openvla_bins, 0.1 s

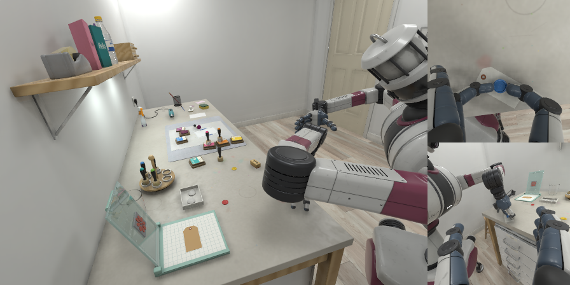R 451 -65 901, -48 49 -73, -85 -7 52, 126, tips 0 -75 145, 23 74 147, 0 74 147, -23 74 147. L 289 188 766, -20 91 35, 1 -35 94, 19, tips 0 21 129, 23 -95 136, 0 -15 131, -23 -96 135. Camera 541, -11 -89 -43

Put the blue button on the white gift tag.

128 128 128 128 128 128 255 128 128 128 128 128 128 128 128 128 128 128 128 128 129 128 128 128 128 7 128 128 128 128 128 128 128 128 128 128 128 128
